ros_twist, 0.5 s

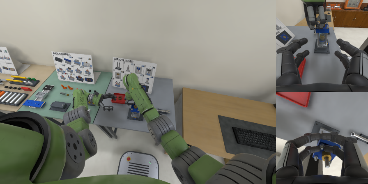R 499 113 148, 0 0 -100, 41 -91 0, 0, tips 18 -7 130, 18 4 130, -18 11 131, -18 -12 131. L 461 259 159, 0 -97 -26, -100 0 0, 72, tips 18 44 147, 18 -44 147, -18 -43 147, -18 44 146. Base. Camera 106 14 843, 58 8 -81, 14 -99 0

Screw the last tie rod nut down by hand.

right_twist: {linear: {x: 0.002, y: -0.009, z: 0.000}, angular: {x: 0.00, y: 0.01, z: -0.54}}
right_gripper: {position: 0.000}
right_thumb: {thumb_x: 0.000, thumb_y: 0.002, thumb_z: -0.001}
right_index: {index_x: 0.000, index_y: -0.003, index_z: -0.003}
right_middle: {middle_x: 0.000, middle_y: -0.004, middle_z: -0.004}
right_ring: {ring_x: 0.000, ring_y: 0.005, ring_z: -0.004}
left_twist: {linear: {x: 0.000, y: 0.000, z: 0.000}, angular: {x: 0.00, y: 0.00, z: 0.00}}
left_gripper: {position: 0.072}
left_thumb: {thumb_x: 0.000, thumb_y: 0.000, thumb_z: 0.000}
left_index: {index_x: 0.000, index_y: 0.000, index_z: 0.000}
left_middle: {middle_x: 0.000, middle_y: 0.000, middle_z: 0.000}
left_ring: {ring_x: 0.000, ring_y: 0.000, ring_z: 0.000}
cmd_vel: {linear: {x: 0.000, y: 0.000}, angular: {z: 0.000}}
